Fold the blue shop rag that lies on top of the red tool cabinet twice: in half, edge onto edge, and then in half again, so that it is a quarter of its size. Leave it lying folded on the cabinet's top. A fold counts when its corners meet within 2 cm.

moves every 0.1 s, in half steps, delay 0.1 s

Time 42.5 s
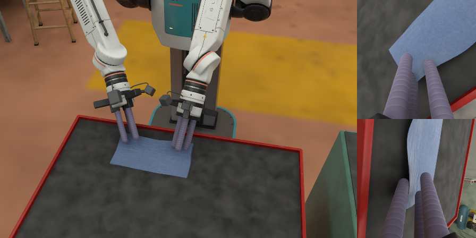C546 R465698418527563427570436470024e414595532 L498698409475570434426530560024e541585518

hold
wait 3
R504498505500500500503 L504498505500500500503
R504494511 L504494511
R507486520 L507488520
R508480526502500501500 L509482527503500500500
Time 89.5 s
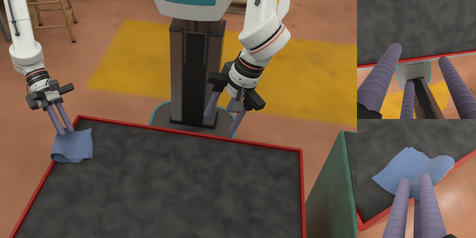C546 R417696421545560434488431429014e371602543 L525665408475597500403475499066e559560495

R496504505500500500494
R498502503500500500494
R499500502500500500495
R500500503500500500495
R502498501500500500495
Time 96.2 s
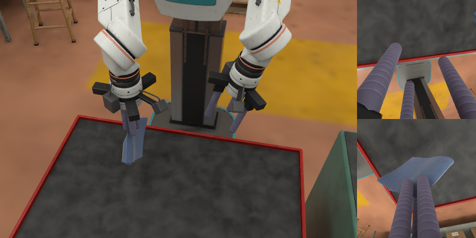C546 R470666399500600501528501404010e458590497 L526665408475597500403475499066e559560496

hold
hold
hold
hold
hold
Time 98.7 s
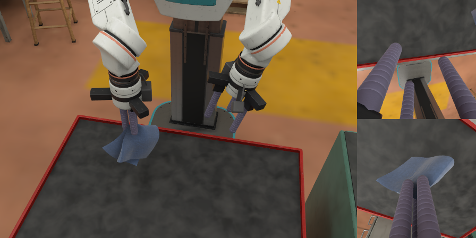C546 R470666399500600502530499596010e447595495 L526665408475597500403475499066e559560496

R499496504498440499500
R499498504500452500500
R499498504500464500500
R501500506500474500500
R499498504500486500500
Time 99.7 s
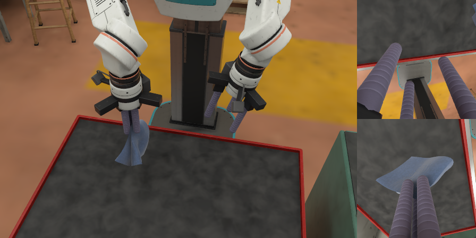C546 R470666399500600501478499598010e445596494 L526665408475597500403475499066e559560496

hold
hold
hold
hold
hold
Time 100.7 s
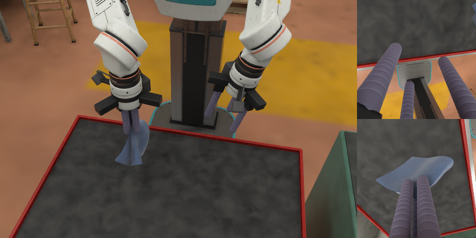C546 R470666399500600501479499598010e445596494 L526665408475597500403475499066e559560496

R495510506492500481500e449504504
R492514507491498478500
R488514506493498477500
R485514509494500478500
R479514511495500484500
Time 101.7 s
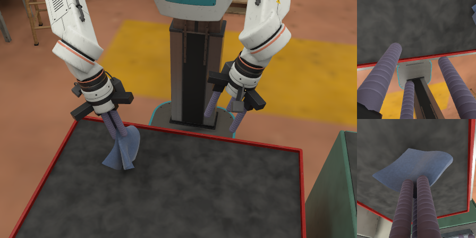C546 R460674402525596491480514597010e419593502 L526665408475597500403475499066e559560496

R465514513499500494500
R469510511498500493500
R477508507496500492500
R484506505496500492500
hold
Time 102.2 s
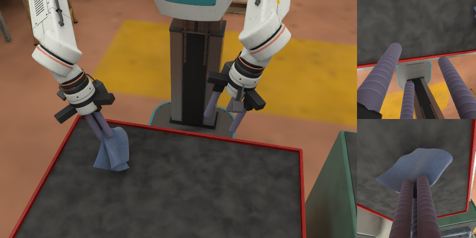C546 R451678404531595490481517597010e410595505 L525665408475597500403475499066e559560496

hold
R503498502
hold
R500498503
hold
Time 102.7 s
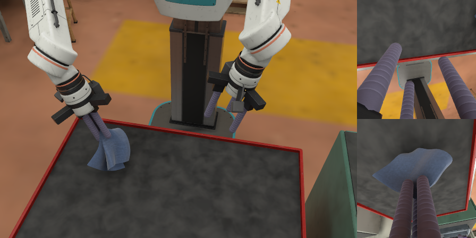C546 R450679404533594489481518597010e408596506 L526665408475597500403475499066e559560496

hold
R502498501
hold
hold
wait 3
R490500503499500494500
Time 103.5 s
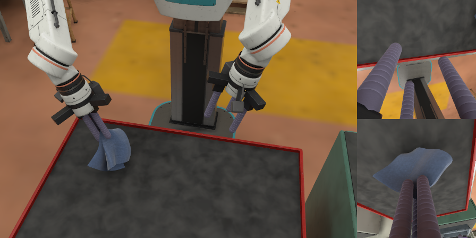C546 R450679404533594489481518597009e409596505 L525665408475597500403475499066e559560496

R480504503499500492500
R470512502497500488500
R465516503495500484500
R462520503495500481500
R465524503495500481500
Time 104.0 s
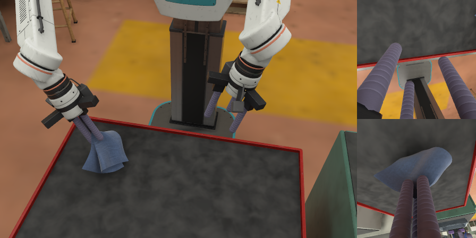C546 R443682404543589487484522596009e400603508 L525665408475597500403475499066e559560496

R466526504493500482500
R470524502492500484500
R476520502495500486500
R485514503497500490500
R493508502498500496500
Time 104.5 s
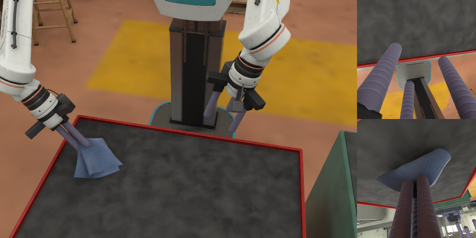C546 R435689404556581483487529595009e392613511 L525665408475597500403475499066e559560496

hold
hold
hold
hold
hold
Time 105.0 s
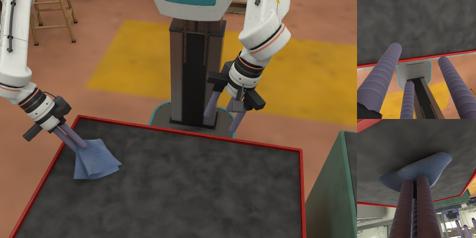C546 R434690404556581482488530595009e392613511 L525665408475597500403475499066e559560496

R503496502
R506496502
hold
hold
hold
R492504504498500496500
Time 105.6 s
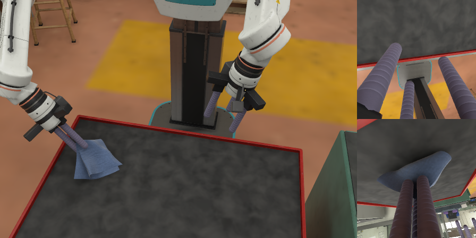C546 R435690404556581482488530595009e392613511 L525665408475597500403475499066e559560496

R484512505498500493500
R478518506496500489500
R477520507495500486500
R477520507497500488500
R481518505497500490500
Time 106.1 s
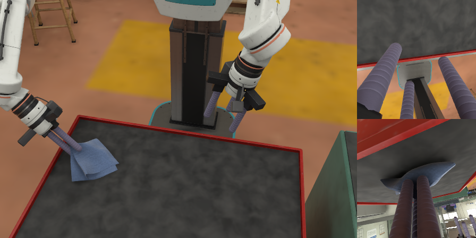C546 R429694404563575480490533594009e389619513 L525665408475597500403475499066e559560496

R489514504498500493500
R494508505498500496500
R498502503
R500500503
hold
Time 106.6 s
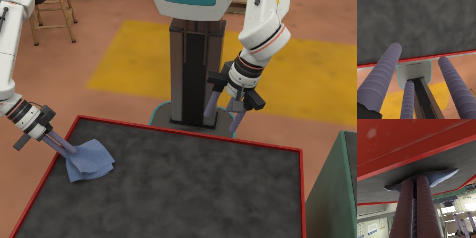C546 R426697405567571479492535593009e388624514 L525665408475597500403475499066e559560496

hold
R502500504500500500514
R500502503500500500517
R496500505
R494496505
R487490507
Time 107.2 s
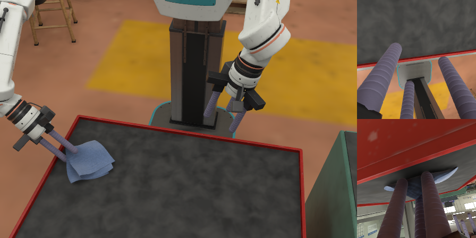C546 R425698405567572479492535593027e388624514 L525665408475597500403475499066e559560496

R480486510
R479482511500500503500
R482478514
R484468523502500507500
R487456533503500510496
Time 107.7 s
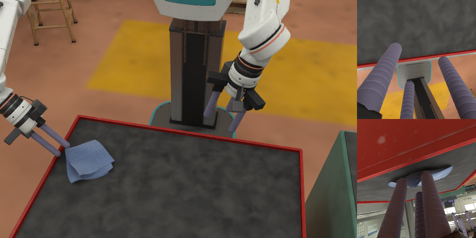C546 R419693409565574480491534594027e384620517 L525665408475597500403475499066e559560496

R499450540503500510500
R511454541503500510500e481468531
R516466532502500507500e488482519
R513478523e498486506
R509490512502498501500e504492498
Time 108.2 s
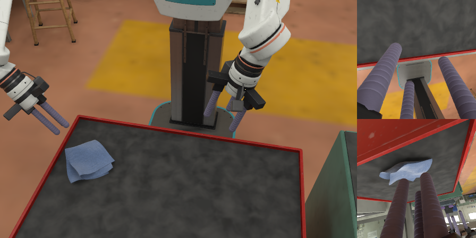C546 R420683417559578481489532594023e379611526 L525665408475597500403475499066e559560496

Re506500492
hold
hold
R508496503498502503500 L484498501499502504496
R512496501494502505500 L462498496498502509488
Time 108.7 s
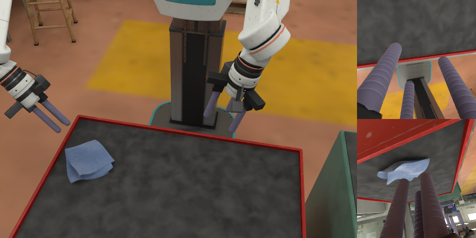C546 R421683418559579481489532594023e379610527 L524665407474596500404474500063e559560495

R513498500491502508500 L442500490500502513500
R514500501490502510500 L423500486501502516491e485532471
R517500501487502510500 L409502483500502520500e484538468
R519502502484502511500 L403504486500502523491e487542465
R522502501483502512500 L401506484500502523500
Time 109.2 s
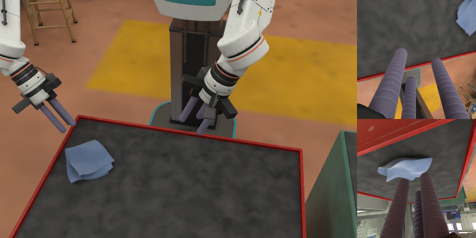C546 R424683417552581472487540591023e378607530 L504666404461592501408461501040e557565491

R523504500482502517503 L401508484500502523491
R524504498481504515500 L401512484499502524500
R524506498481504515500 L402514483499502524491
R523508500481504515500 L404518484500502523500
R523506500481504515500 L404524484500502523496
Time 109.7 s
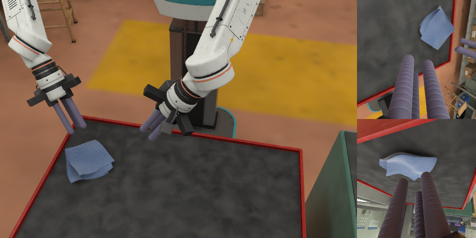C546 R431686416538581454483554582026e378599534 L473670398441581504419441503018e551582479

R521508499481502515500 L407532484499502524500
R521510499481502515500 L413538486497502523500
R520512497483504515500 L421548487499502522500
R517512498485504513500 L431558487499502522500
R517514498488502509500 L453560492499502517500
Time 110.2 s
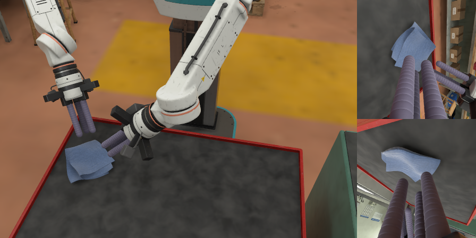C546 R435689415526576440477565572026e391583529 L449683394426568506433426505014e544605471

R513512500492500507500 L470554497
R506510499495500506500 L483546499498498503500
R506512499 L493536502
R507510500 L500520503499500502500
L502508504
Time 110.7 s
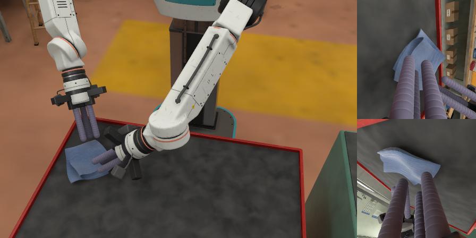C546 R437693414523574437474567570026e407574521 L444694393424564506436423506014e540618469

R503500502
hold
hold
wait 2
R505500504 L506496505
L508496506
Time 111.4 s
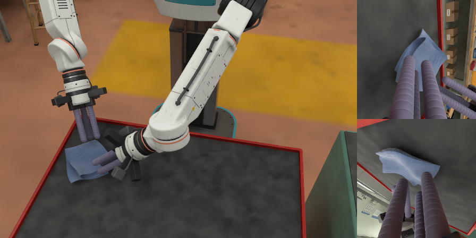C546 R437693414523574437474567570026e408574521 L445695393424564506436423506014e541618469

hold
hold
L503498502
L503498502
R502506504498502499500 L500502503
R500516503 L499510502
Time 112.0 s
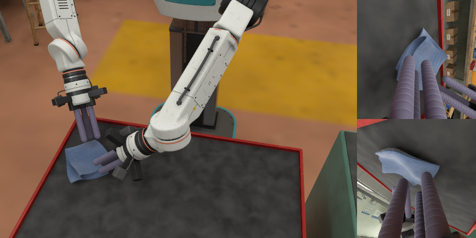C546 R437693414523574437475567570026e410573520 L445695393424564506436423506014e541618469

R502518501 L500514503502498501500
R500516503 L500512503
R502510504 L502506504500500500500
R502504504
R503502502 L504500505
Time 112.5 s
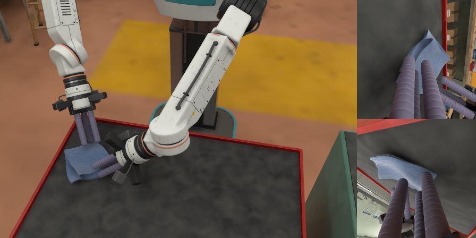C546 R436698414523574437475567570026e414573517 L444698393423564506436423505014e540621469

hold
hold
hold
L502502504
R503502502
L504502508
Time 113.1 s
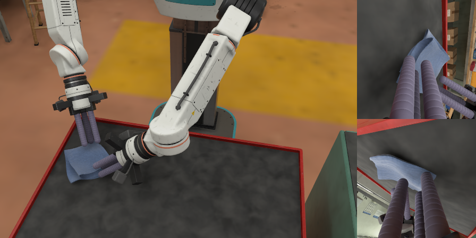C546 R436698414523574437475567570025e414574517 L444698393423564506436423505013e540621469

L506502512
L505502514
L503502515
L505502516e496494502
L506502515
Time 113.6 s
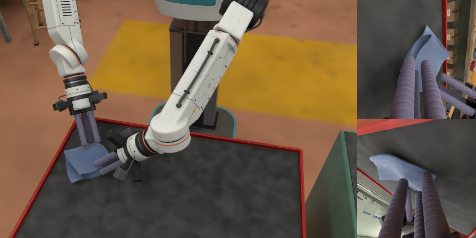C546 R436698414523574437475567570025e414574517 L445698395423564506436423505013e541618469

L505502514
L504502511
L504502508
hold
hold
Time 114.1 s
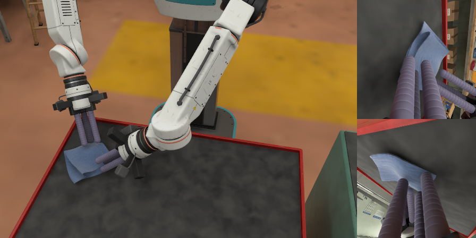C546 R436698414523574437475567570025e414574517 L445698397423564506436423505013e542615469

hold
R503498502 L505498504
R503494502500500500503 L505494504
R503484500 L506486502
R501474498500500500504 L512480501500500497500
R501474496504500501500 L520476503
R500476490508500503500e402558526 L525478504500500497500
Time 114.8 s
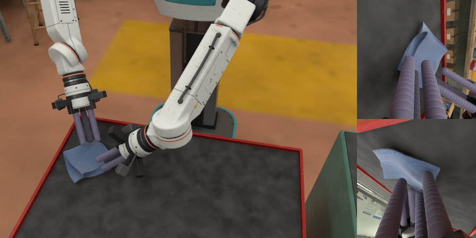C546 R436695414523574437475567570030e410573519 L446696397424565506435424505014e542612469

R493476487509502505500e428556515 L524480501499500494500
R497480480515502504500e453556499 L533482500
R498482470522502504500e481550478 L542484502501500496500
R499484462526502505505e509544459 L542488502501500496500
R500490457528502506500 L533490500500500497500
